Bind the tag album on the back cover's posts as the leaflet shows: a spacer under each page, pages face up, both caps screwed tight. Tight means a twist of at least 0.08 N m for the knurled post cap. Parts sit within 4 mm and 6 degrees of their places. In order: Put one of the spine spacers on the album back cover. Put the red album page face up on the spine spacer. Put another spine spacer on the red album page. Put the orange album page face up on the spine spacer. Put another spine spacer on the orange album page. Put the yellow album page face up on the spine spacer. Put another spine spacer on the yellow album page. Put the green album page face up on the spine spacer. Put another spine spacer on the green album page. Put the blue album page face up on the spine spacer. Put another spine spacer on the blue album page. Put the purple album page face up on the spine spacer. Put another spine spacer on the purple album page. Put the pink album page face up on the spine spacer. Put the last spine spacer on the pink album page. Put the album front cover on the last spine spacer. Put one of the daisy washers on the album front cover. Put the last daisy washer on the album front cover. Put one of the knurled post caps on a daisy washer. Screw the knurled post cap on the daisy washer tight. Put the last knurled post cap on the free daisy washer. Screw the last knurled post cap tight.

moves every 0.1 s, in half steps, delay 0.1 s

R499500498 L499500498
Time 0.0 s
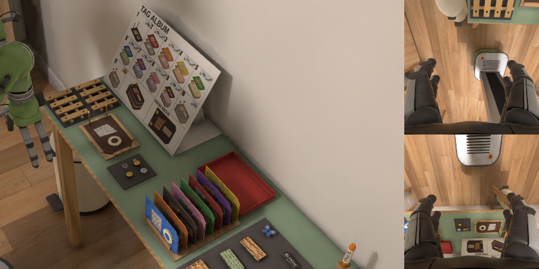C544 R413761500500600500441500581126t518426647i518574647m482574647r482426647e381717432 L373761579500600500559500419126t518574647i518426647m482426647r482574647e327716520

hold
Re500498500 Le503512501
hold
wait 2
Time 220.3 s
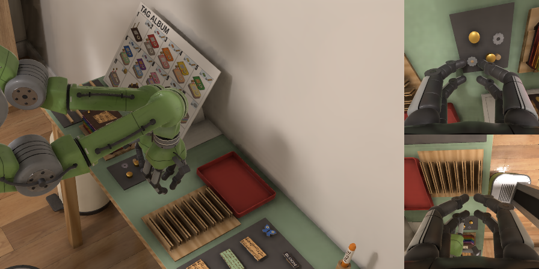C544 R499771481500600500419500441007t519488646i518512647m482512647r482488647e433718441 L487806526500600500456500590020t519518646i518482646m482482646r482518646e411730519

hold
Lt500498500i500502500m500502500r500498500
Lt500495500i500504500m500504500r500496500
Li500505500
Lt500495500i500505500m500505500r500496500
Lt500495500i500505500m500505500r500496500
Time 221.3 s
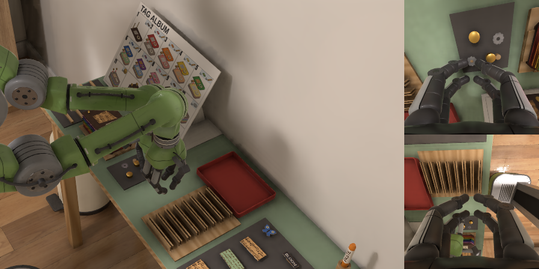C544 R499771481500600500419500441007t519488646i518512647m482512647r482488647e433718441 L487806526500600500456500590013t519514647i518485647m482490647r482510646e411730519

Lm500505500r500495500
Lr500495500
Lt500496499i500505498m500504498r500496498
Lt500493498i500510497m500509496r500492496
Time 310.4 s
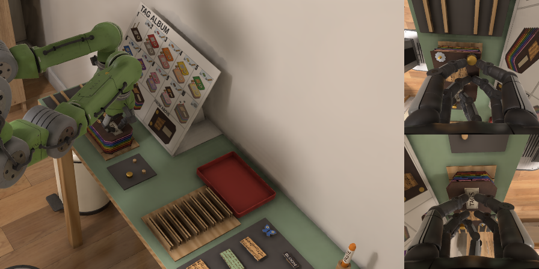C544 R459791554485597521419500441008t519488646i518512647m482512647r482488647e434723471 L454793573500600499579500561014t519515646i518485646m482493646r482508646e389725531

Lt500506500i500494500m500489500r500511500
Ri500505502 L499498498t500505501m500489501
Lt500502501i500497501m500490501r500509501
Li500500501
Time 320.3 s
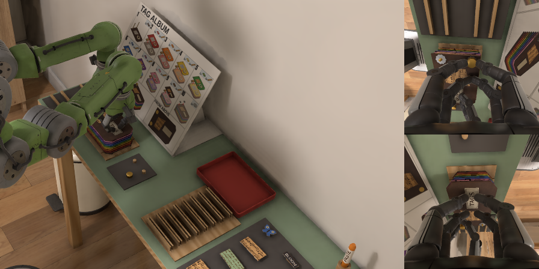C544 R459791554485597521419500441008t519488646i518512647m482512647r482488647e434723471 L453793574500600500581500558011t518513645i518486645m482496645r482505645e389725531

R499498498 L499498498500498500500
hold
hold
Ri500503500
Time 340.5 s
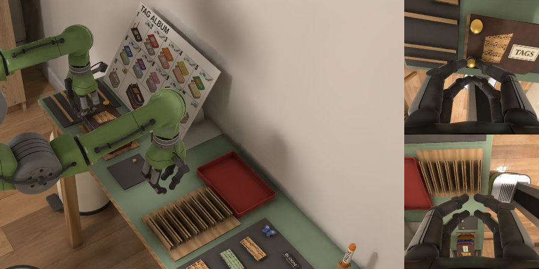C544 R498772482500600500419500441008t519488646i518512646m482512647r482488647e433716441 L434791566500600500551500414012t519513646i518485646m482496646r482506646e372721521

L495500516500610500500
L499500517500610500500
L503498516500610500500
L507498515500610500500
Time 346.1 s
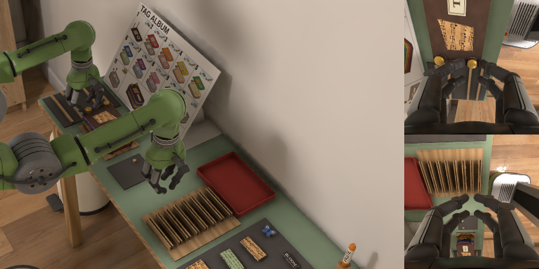C544 R498772482500600500419500441008t519488646i518512646m482512647r482488647e433716441 L435792572500600500439500421024t518521647i518480647m482480646r482520646e374725523

L495498483500390500500
L496500482501390502500
L501498483501390502500
L503498484502390499500
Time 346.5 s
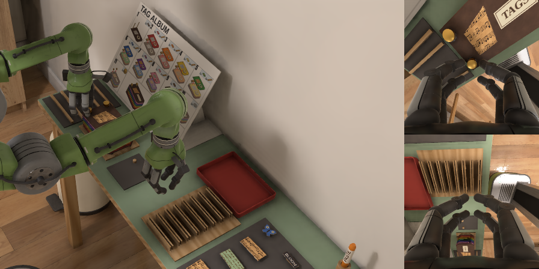C544 R498772482500600500419500441008t519488646i518512646m482512647r482488647e433716441 L434792568499600500518500402024t518521647i518480647m482480646r482520646e373722522

L508500485502390499500
L510500486500390500500e504494501
L512498490500394500500
L510498493500412500500
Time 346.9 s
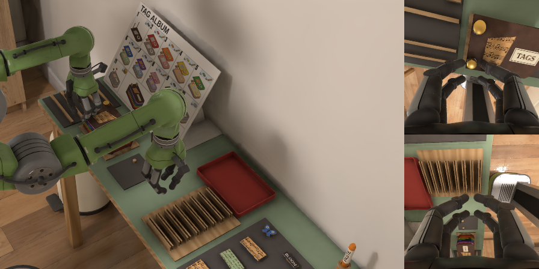C544 R498772482500600500419500441008t519488646i518512646m482512647r482488647e433716441 L436792565499600500590501455024t518521647i518480647m482480646r482520646e374719522

L509498495500434500500t500496499i500503500m500502500r500498500
L503498497500462500500t500494499i500505500m500504500r500495500
Lt500494500i500505500m500504500
L497500499t500496500i500505500m500504500r500495500
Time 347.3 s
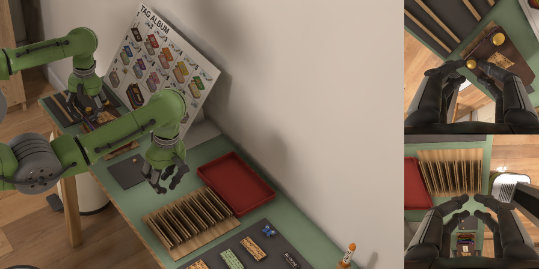C544 R499772482500600500419500441008t519488646i518512646m482512647r482488647e433716441 L438792564499600500599501486016t518516646i518484647m482483646r482516647e374718522

Lt500501500i500501500m500504500r500495500
Lm500504500r500495500
Li500500499m500504500r500495500
Lm500504500r500495500
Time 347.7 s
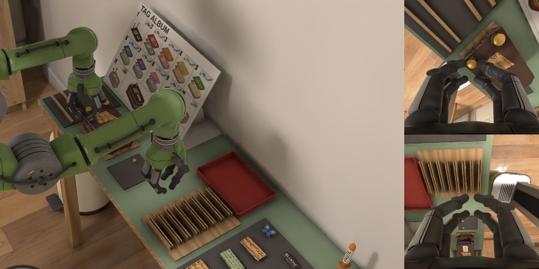C544 R498772482500600500419500441008t519488646i518512646m482512647r482488647e433716441 L438792564499600500599501486017t518517646i518484647m482487646r482511647e374718522

Lm500504500r500495500
Lm500505500r500495500
Lm500505500r500496500
Lm500505500
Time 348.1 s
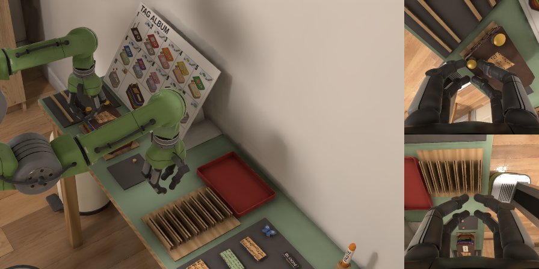C544 R498772482500600500419500441008t519488646i518512646m482512647r482488647e433716441 L438792564499600500599501485017t518517646i518483646m482492647r482506647e374718522

Lt500497499i500504499m500504498r500495498
L497498499501504497500t500492497i500512496m500511494r500488494
L496498499501526497500t500487495i500519492m500517490r500481489
L490498503499552498500i500519492m500518490r500481489
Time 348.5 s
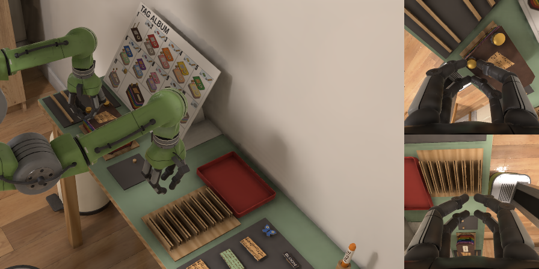C544 R498772482500600500419500441008t519488646i518512646m482512647r482488647e433716441 L437792564500600500596500472013t518514646i518485646m482494646r482505646e374718522

L487498506500580500500t500488495i500519492r500481490
L487498506502600499500m500518491
L488498510502608499500
L490498514500610500500
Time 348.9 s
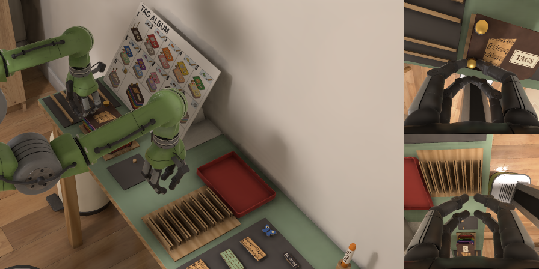C544 R498772482500600500419500441008t519488646i518512646m482512647r482488647e433716441 L434792567501600500551500414012t518514646i518486646m482494646r482505646e372721521

L494498514500610500500
L498498513502612499500
L500498515502612499500
L502500514500610500500
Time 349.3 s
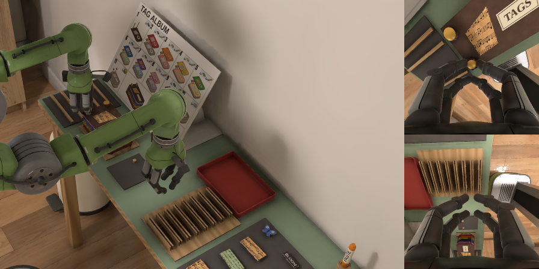C544 R498772482500600500419500441008t519488646i518512646m482512647r482488647e433716441 L434792570501600500470500405012t518514646i518486646m482494646r482505646e373723522

L506498513500610500500
L510498512502610499500
L513498508502610499500
L514498504500610500500
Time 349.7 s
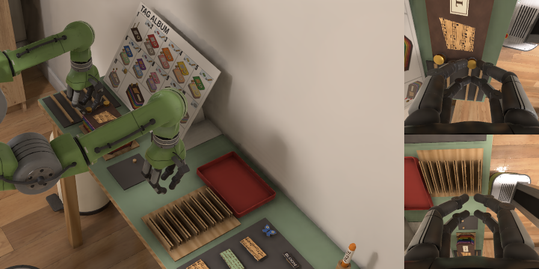C544 R498772482500600500419500441008t519488646i518512646m482512647r482488647e433716441 L437792573500600500409500459012t518514646i518486646m482494646r482505646e375725524

L515498501500610500500
L515498500502610499500
L515498495502610499500
L514498491500610500500
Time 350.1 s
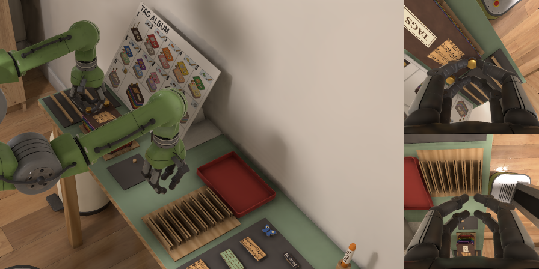C544 R498772482500600500419500441008t519488646i518512646m482512647r482488647e433716441 L440792573500600500408500540012t518515646i518486646m482494646r482505646e378727526

L512498490500610500500
L510498486500610500500
L508498485500610500500
L505498484500610500500
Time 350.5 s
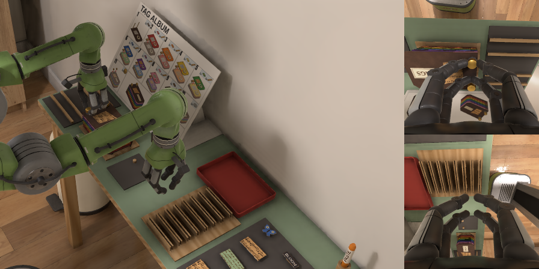C544 R498772482500600500419500441008t519488646i518512646m482512647r482488647e433716441 L442792570500600500469500595012t518515646i518486646m482494646r482505646e379729526

L501498483502610499500
L496498482502610499500
L493498483500610500500
L491500484500610500500
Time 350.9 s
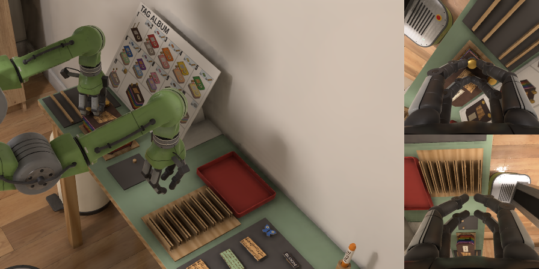C544 R498772482500600500419500441008t519488646i518512646m482512647r482488647e433716441 L442792567501600500541499591012t518514646i518486646m482494646r482505646e377732524

L489498487500610500500
L486498490500606500500
L487498492500588500500
L490498495500566500500t500490497i500513495m500514494r500485493
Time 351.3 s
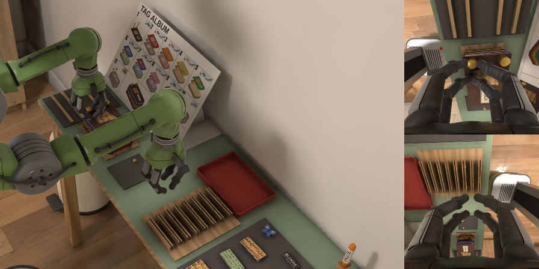C544 R498772482500600500419500441008t519488646i518512646m482512647r482488647e433716441 L440792565501600500593499537012t518514646i518486646m482494646r482505646e375734522

L495498497500536500500t500497499i500505498m500505498r500495498
L497498499t500501500i500499500m500499500r500501500
Lt500502500i500499500r500501500
Lt500502500i500499500m500498500r500502500
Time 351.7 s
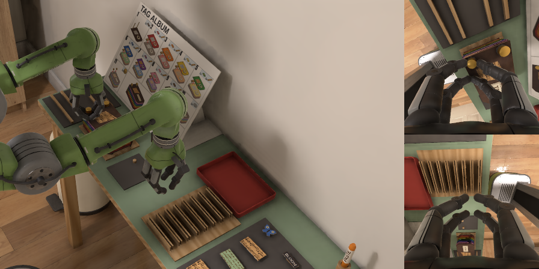C544 R499772482500600500419500441008t519488646i518512646m482512647r482488647e433716441 L439792564501600500598499522017t518517646i518484647m482492646r482507647e374735522

Lt500502500i500498500m500498500r500502500
Lt500505500i500495500m500493500r500507500
Lt500504500i500495500m500490500r500512500
Lt500502500i500497500m500490500r500511500
Lt500499500i500499500
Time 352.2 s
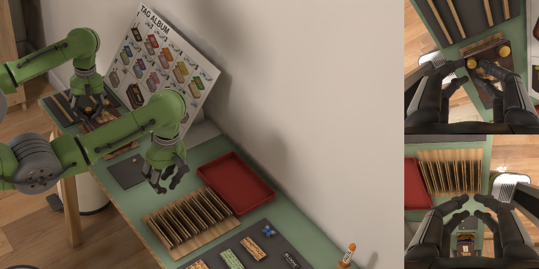C544 R499772482500600500419500441008t519488646i518512646m482512647r482488647e433716441 L439792564501600500597499522025t518521646i518479647m482483646r482516647e374735522

Lt500499500i500501500
hold
L500500500500496500500r500501500
L502498499500476500500
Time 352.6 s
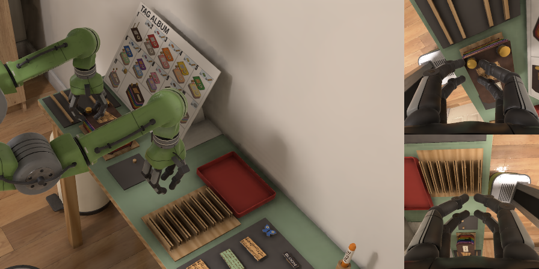C544 R498772482500600500419500441008t519488646i518512646m482512647r482488647e433716441 L439792564501600500597500524024t518520646i518480646m482480646r482519647e375735522

L506496500500450500500
L510498505500420500500
L513498508500400500500
L510498512500392500500
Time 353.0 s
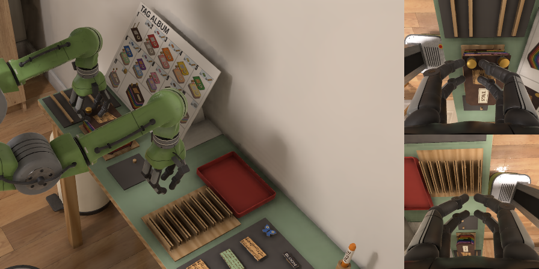C544 R498772482500600500419500441008t519488646i518512646m482512647r482488647e433716441 L442792566500600500570500571024t518520646i518480646m482480646r482520647e377733523

L506498513500390500500
L502498514500390500500
L501498516500390500500
L497500516500390500500
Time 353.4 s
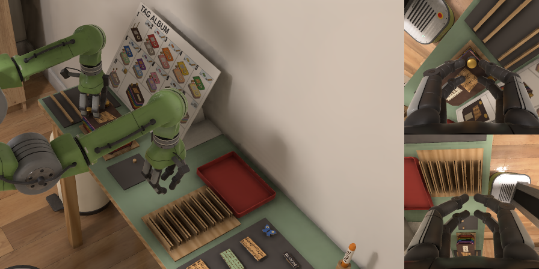C544 R498772482500600500419500441008t519488646i518512646m482512647r482488647e433716441 L443792569500600500494500600024t518520646i518480646m482480646r482519646e379729525

L492500515500390500500
L489500512500390500500
L487498511500390500500
L486498509499390498500
